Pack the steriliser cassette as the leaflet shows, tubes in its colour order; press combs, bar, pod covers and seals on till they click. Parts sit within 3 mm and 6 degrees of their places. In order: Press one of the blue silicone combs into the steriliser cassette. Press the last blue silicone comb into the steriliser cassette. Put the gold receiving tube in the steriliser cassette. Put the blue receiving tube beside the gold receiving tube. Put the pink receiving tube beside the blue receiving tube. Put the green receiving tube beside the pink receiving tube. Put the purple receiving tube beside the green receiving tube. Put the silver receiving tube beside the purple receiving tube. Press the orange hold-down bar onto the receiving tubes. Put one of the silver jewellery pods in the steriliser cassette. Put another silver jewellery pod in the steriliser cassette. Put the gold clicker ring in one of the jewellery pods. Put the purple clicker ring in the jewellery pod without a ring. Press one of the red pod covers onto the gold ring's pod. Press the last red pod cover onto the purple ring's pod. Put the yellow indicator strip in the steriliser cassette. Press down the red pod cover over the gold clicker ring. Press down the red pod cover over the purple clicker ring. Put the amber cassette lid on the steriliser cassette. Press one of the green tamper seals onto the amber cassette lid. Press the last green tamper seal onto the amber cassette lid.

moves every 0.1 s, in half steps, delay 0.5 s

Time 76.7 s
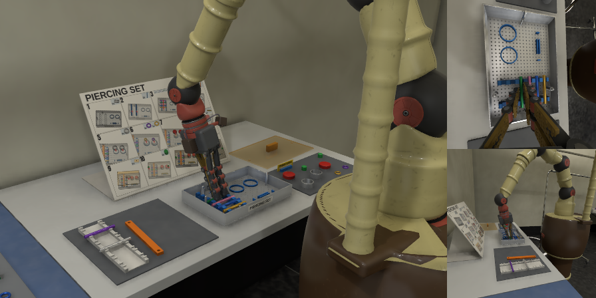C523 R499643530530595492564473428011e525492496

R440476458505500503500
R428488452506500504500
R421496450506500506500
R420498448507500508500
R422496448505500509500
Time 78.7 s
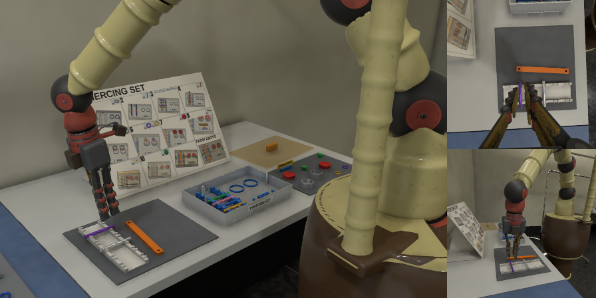C523 R433636489514598511566499425014e501498464

hold
hold
hold
hold
R502502499
R502510499
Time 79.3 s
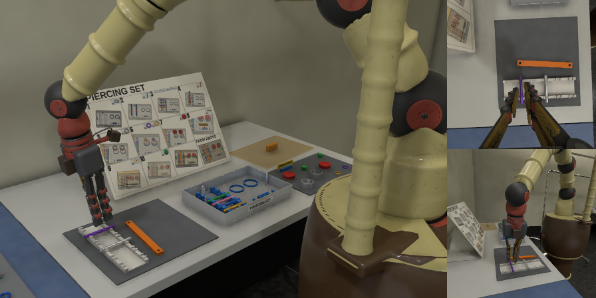C523 R432637488513598511566500425014e500499464

R502520499
R500524500
R502524499
R502518499
R502510499
R504504499
R504500499
hold
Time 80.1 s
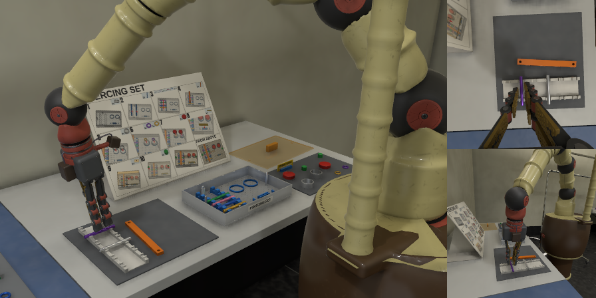C523 R431643489514598511566499425014e498503464

R502496499500498500492
hold
hold
hold
hold
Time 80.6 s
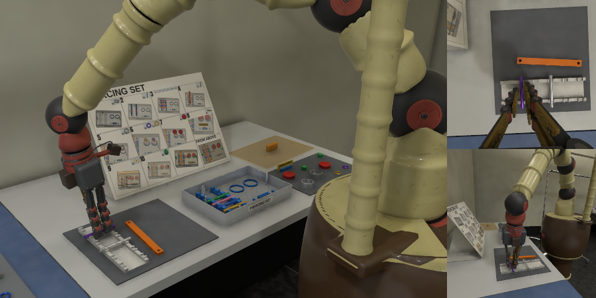C523 R431645489513598511566500425014e497504464

hold
R504496499501500502497
hold
hold
R502496499
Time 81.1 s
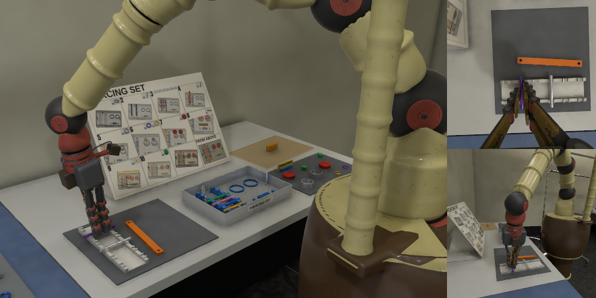C523 R431645489513598511567499425007e497504464

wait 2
R502490499
R504480501
R507462502
R512450505499500498500
R526448515
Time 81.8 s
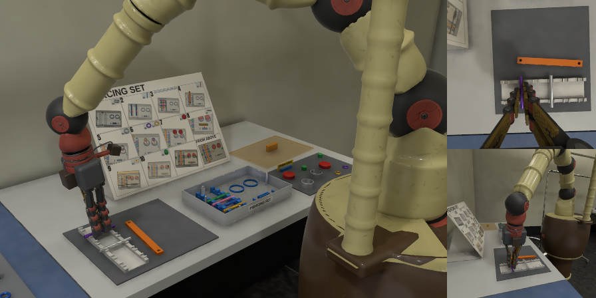C523 R431645488513599511567500425007e497504464

R543454528497500497500
R560470543494500494500
R574484554494500494500
R582494557494500494500
R584494559493500492500
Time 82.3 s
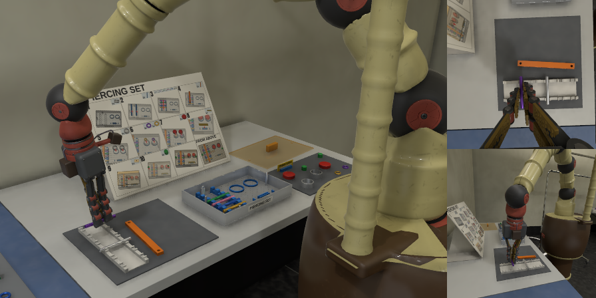C523 R435635491513598511567499425007e501498464

R586496558493500492500
R586498558493500492500
R586498558493500492500
R584496559494500494500
R584494559494500494500
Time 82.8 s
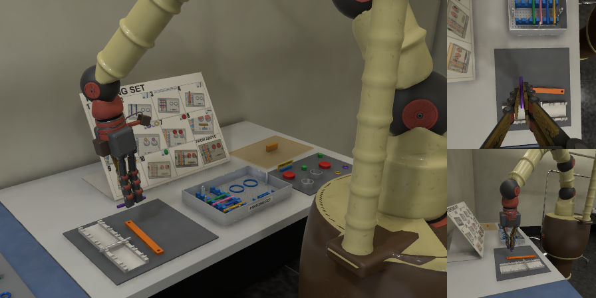C523 R455633505519598504566490426007e511491473

R584496557493500492500
R578502552496500493500
R571506549496500493500
R560508542496498493500
R549512534496498495500
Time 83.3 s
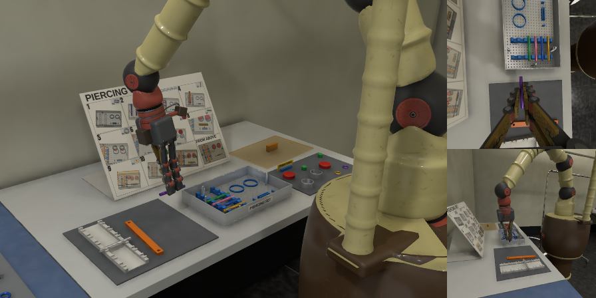C523 R476633520524597498566482427007e520488485

R535514522
R523514512499500498500
R512510505
R507506502
R502502499502500499500
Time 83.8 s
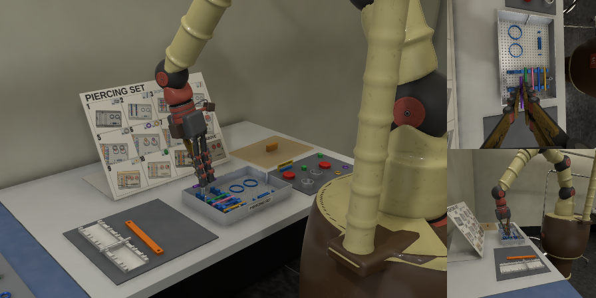C523 R494636533530595492565474428007e525489494

R502498499
hold
hold
hold
hold
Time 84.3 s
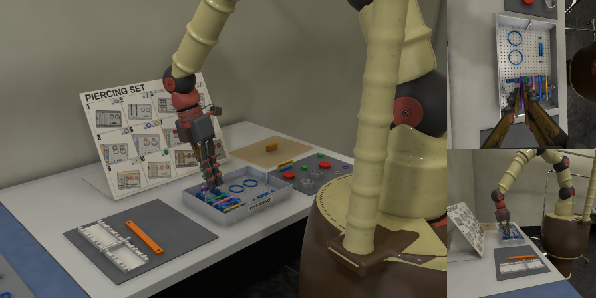C523 R495638534531595493564474428007e525491496

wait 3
R504502499
R504508499
R504514499
R503516501
R502514499
R502510499
R502506499
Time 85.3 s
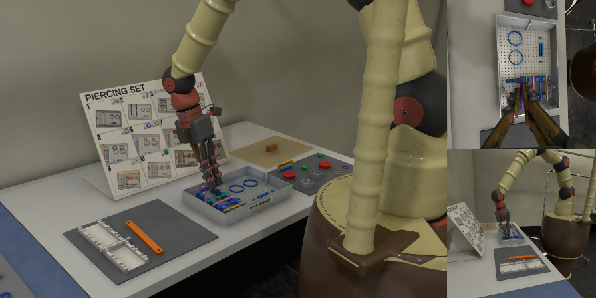C523 R496639534531595493564474428007e525491496

hold
hold
R502498499
hold
hold
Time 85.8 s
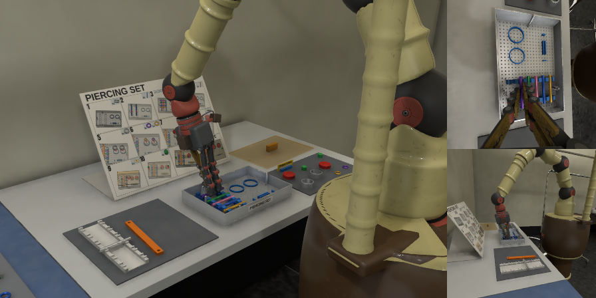C523 R495643534531595493564474428007e523494498

R504496499498500501504
hold
hold
hold
hold
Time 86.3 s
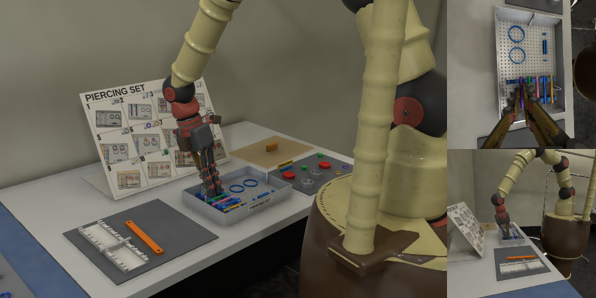C523 R495644534531595493564474428007e523494498

hold
R502490499
R502482499
R499468496
R495456491503500501503
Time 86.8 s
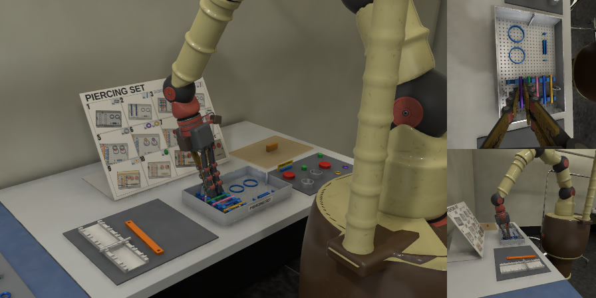C523 R496644534530595492564473428011e523494498

R482454476503500503500
R469462457503500503500
R454476443506500504500
R443488434506500504500
R441496429506502504500
R439498427506502506500
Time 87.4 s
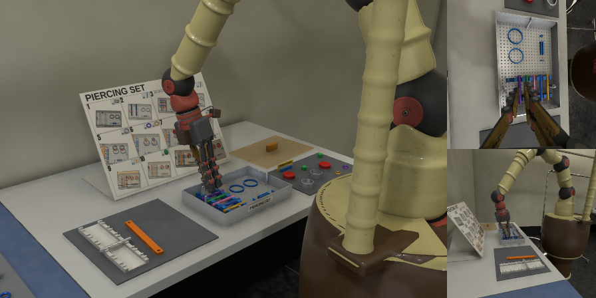C523 R494637533530595493565475428011e525489494

R440498427505500509500
R440496427505500509500
R440496427504500507500
R439496427506500506500
R439496427507500508500
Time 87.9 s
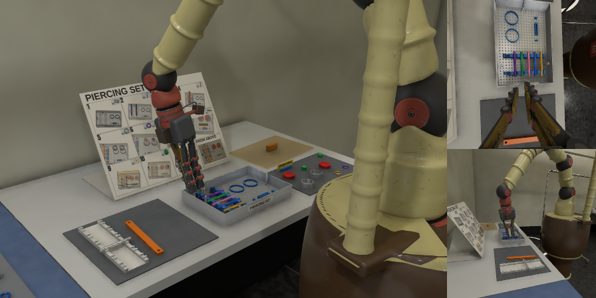C523 R480633516526597499565481426014e520486481

R439496429505500509500
R444500432504500507500
R447502435504502507500
R454506443504502507500
R462506454504500505500
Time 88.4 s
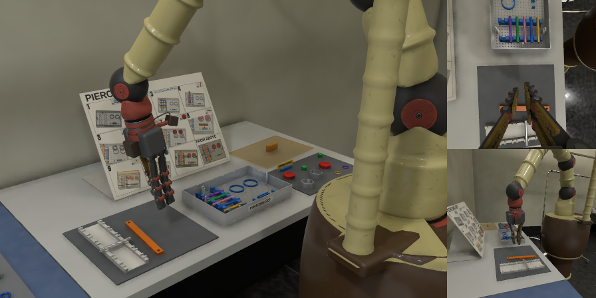C523 R462633497520598505566490426014e514487469

R472508467501500504500
R482508476501500504500
R492506488
R500504494
R504502499
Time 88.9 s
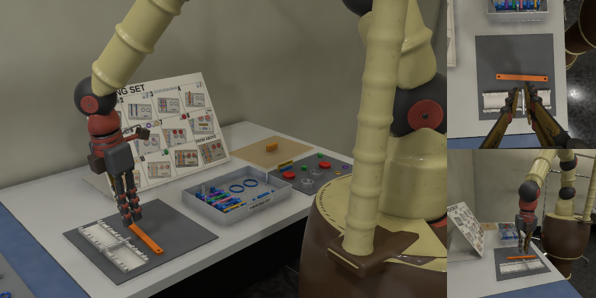C523 R446635479515598511566498425014e508490459

hold
hold
hold
hold
hold
